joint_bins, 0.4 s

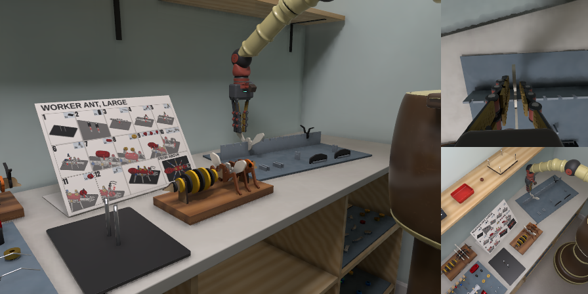R joints -21 55 25 46 0 54 12, 754 283 118, 0 0 -100, 17 -99 0, 20. Torso joints 352. Base. Camera -431 849 338, 90 -36 -23, -37 -93 0

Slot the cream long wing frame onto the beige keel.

128 132 128 126 128 126 128 39 128 128 128 128
